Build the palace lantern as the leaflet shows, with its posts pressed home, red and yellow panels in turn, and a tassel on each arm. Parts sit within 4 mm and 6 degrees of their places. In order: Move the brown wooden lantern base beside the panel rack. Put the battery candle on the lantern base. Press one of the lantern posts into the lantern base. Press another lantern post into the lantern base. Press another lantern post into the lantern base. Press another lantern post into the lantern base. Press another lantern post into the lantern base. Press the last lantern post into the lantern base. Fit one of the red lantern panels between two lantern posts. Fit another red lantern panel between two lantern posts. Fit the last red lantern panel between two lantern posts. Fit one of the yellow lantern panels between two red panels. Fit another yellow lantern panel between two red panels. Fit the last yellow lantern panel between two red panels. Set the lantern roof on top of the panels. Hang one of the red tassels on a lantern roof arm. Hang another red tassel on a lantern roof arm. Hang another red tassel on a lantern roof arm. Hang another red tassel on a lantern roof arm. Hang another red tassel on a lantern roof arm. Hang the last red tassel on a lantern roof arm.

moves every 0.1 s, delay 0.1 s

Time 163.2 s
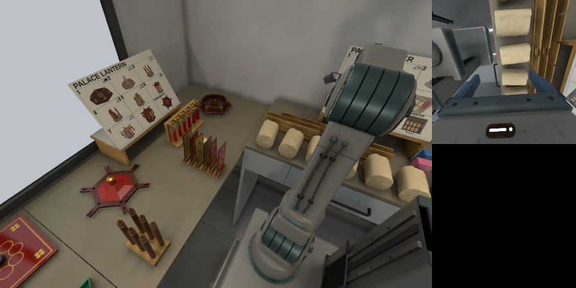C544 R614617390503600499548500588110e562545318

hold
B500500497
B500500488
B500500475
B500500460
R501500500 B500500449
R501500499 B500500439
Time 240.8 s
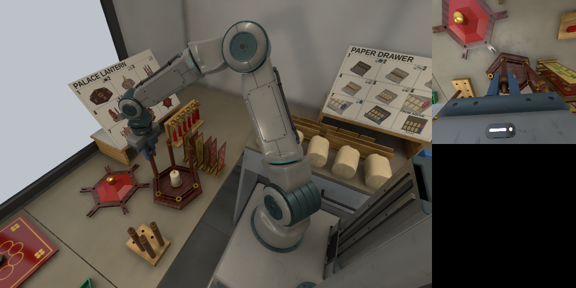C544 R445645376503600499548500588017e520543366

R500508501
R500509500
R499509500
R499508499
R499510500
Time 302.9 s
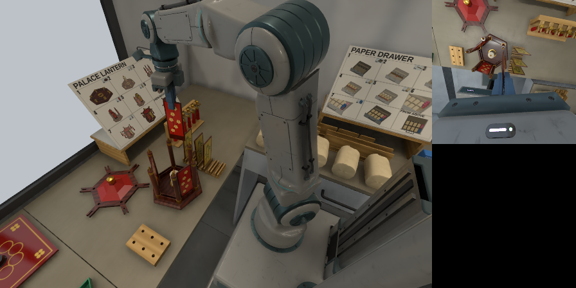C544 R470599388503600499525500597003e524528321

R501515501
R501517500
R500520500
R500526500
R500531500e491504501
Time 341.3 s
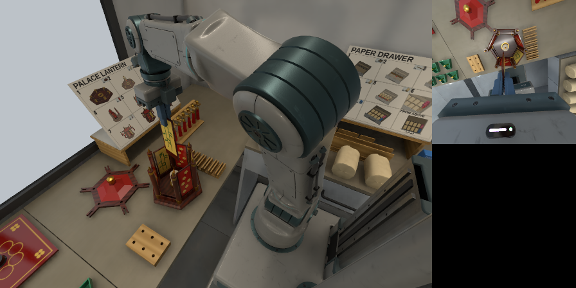C544 R469596363503600498560500580003e522531295

R487502482500481500500
R487503483500481501500
R487504483500482501500
R490504486500486500500
R492502491500490500500
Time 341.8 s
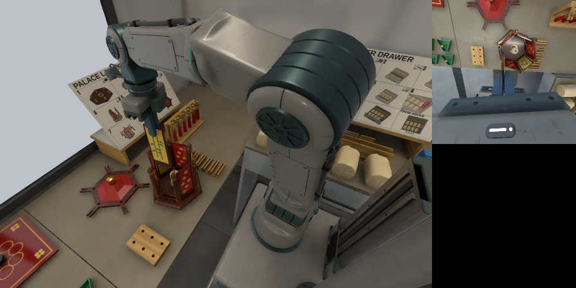C544 R462597354503600499531500595003e526530296

R496501496
R499500499500498500500
hold
R500500500
hold
R501502500
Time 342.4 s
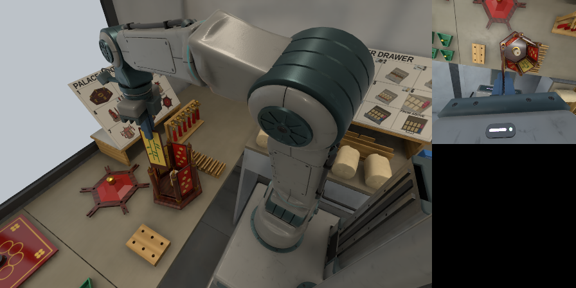C544 R460598353503600500525500597003e526530296

R501506501
R501511501
R500514501
R500516500
R500519500
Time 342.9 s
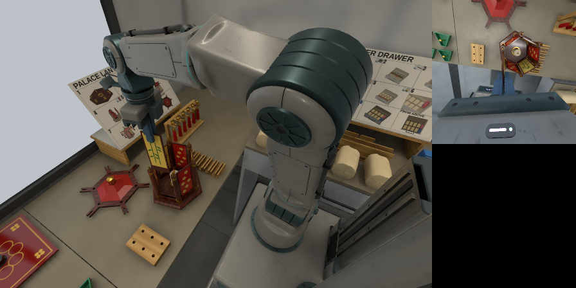C544 R461602353503600499525500597003e526530296

R500523500
R501529499e491504496
R501534499
R500539500
R500541501
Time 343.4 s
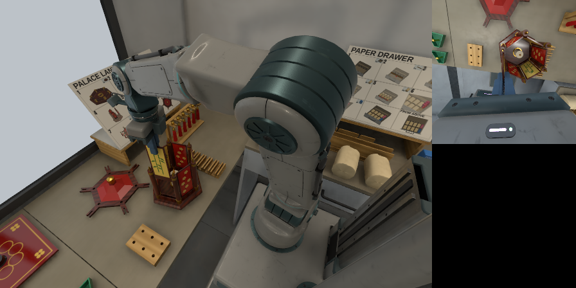C544 R461615353503600499525500597003e522532295

R500540501
R500534499
R500527500
R501521500
R500517501
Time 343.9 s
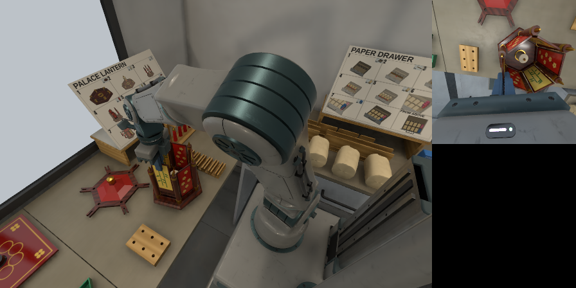C544 R461634353503600499525500597003e514535294

R500511500
R500505501
R500501500
hold
hold
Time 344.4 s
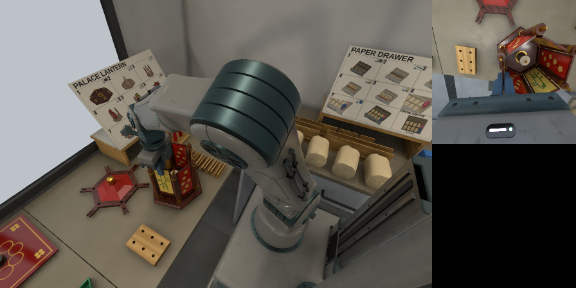C544 R461639353503600499525500597003e511537294

hold
hold
R500499500
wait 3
R500501500
R500502500
R500503500
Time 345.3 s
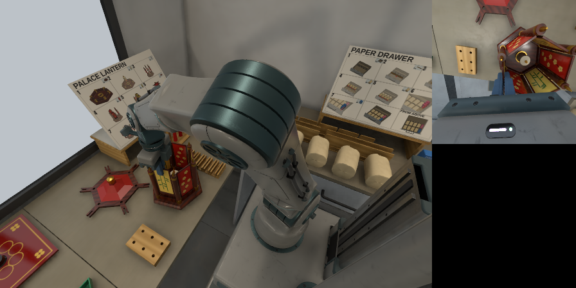C544 R461639353503600500525500597003e511537294

R500504500
R500504500
R500504500
R501504500
R501505500
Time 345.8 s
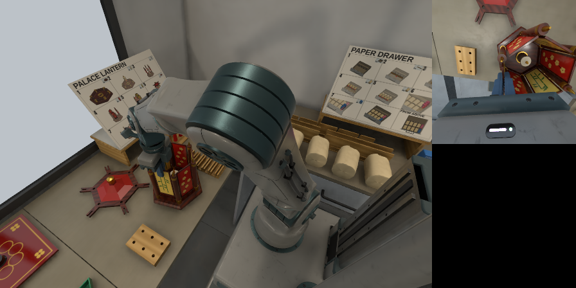C544 R461641353503600500525500597003e510537294

hold
hold
hold
R500501500
R500502500
R500505500
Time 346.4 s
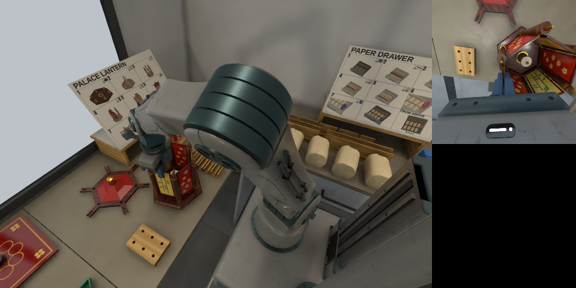C544 R461642353503600500525500597003e509538294

R500506500
R500508500
R500507500
R500506500
R500504500
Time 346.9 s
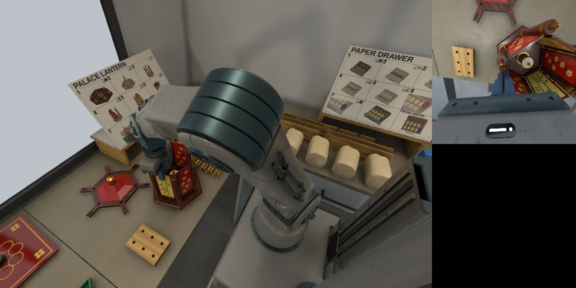C544 R461645353503600499525500597003e507539294

hold
hold
R500502500500500500514
R500500500500500500519
R500499500
R501496500
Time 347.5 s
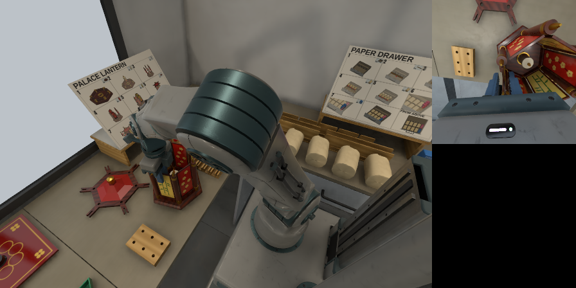C544 R461646353503600499525500597022e507539294

R501488500
R500479500
R500472500
R500471500500500500504
R493476502
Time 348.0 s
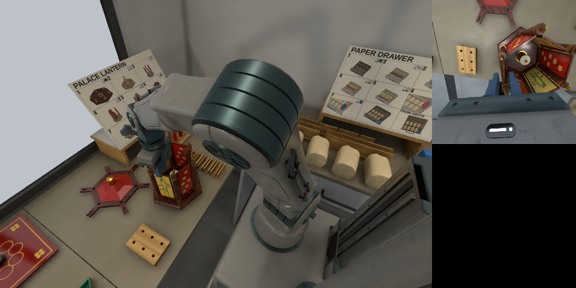C544 R461637353503600500525500597023e511536294

R483483503500500500505
R467490507
R454492509500500500504
R447495510
R447498510
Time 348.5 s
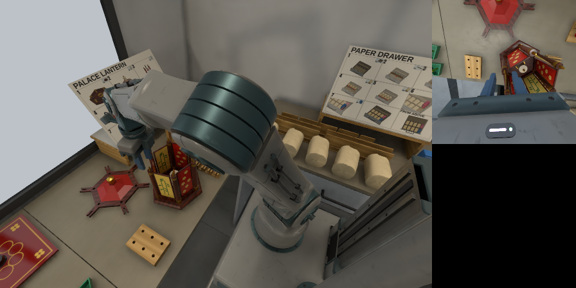C544 R446629356503600500525499597035e505540295

R449503511500500500503
R452508512500500501505
R454514512
R456518512500500501503
R460522511
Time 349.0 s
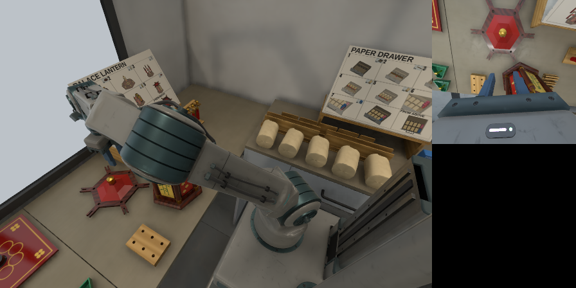C544 R422632362503600500525500597043e485554301

R465525510
R471529509
R475533508
R479538507
R484540506500500501504e482531507
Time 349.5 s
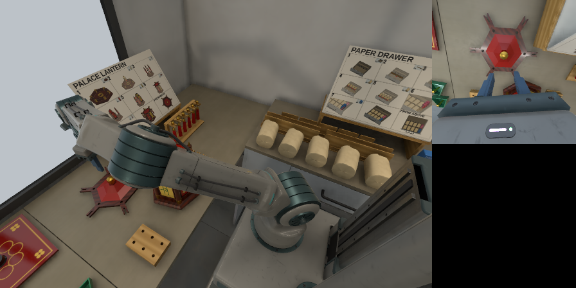C544 R406647367504600500525500597043e471570310

R489535505
R493527503500500500497
R497514502
hold
R500500500
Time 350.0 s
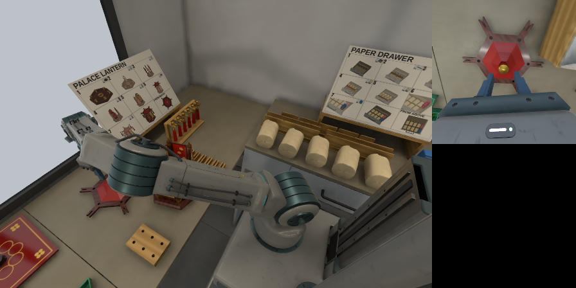C544 R402661369504600499525500597044e465581313

hold
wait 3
R500505500
R500511501500500500503
R500518501
R499520501500500501494
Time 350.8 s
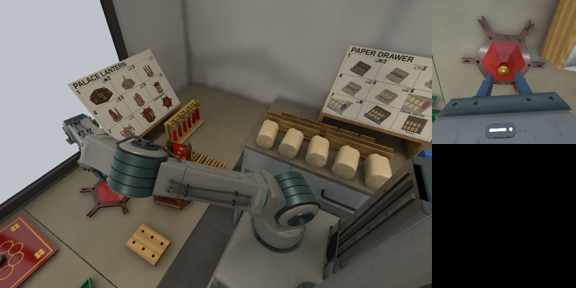C544 R402663369503600500525500597047e465582312

R499522500
R500522500
R500518501
R500512500
hold
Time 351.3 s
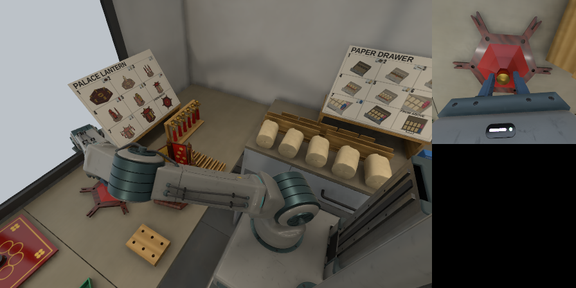C544 R401674369503600500525500597040e463587313

R500502499
hold
R500500500500500500489
hold
hold
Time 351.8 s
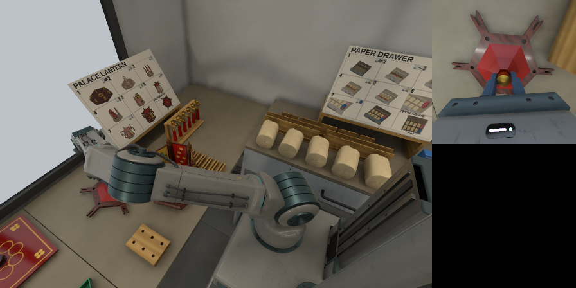C544 R401675369503600500525500597029e463588312

hold
R500500500500500500470
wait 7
R500498500
R500496500
R500490501
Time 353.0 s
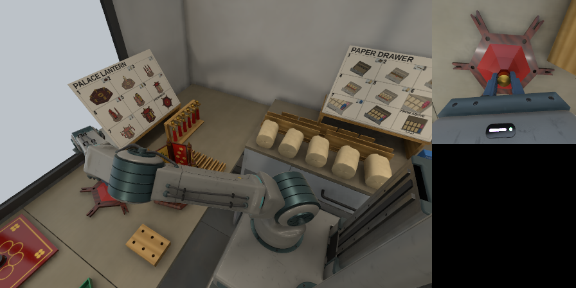C544 R401675369503600500525500597027e463588312

R500485501
R500480500
R500475499
R500468500
R500461500
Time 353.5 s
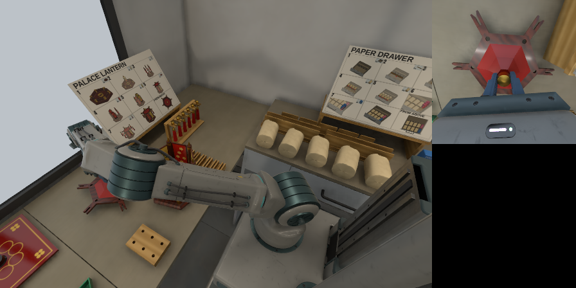C544 R401667369503600500525500597027e464584312

R501454499
R501448497
R502446497
R502448498
R503450498
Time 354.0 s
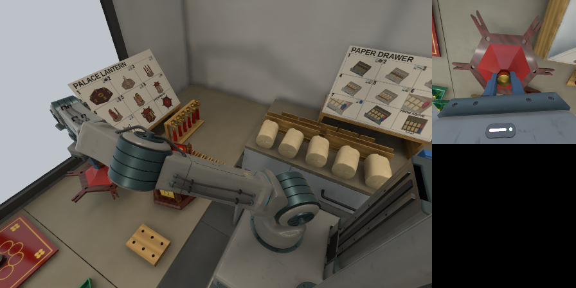C544 R402644368503600500525500597027e468575312

R506453499500501500500
R512457500500502500500
R519463501500503500500
R523474501500504500500
R526485501499505500500
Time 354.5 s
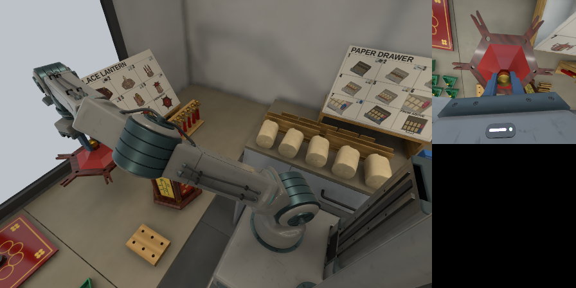C544 R406621368503600500527500596027e474565313

R531492502500506499500
R536493503500507499500e520477486
R542493504500507500500
R545494505500506500500
R539497504500505500500
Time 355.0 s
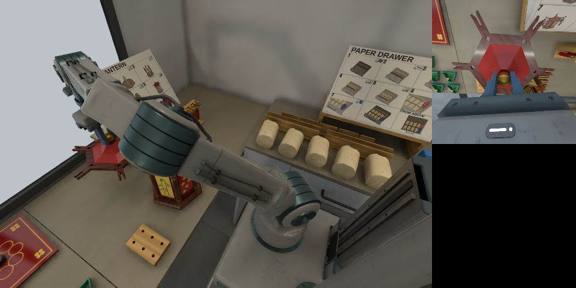C544 R423616368503600499538500593027e484554306

R528498502500504499500
R515499501
hold
hold
hold
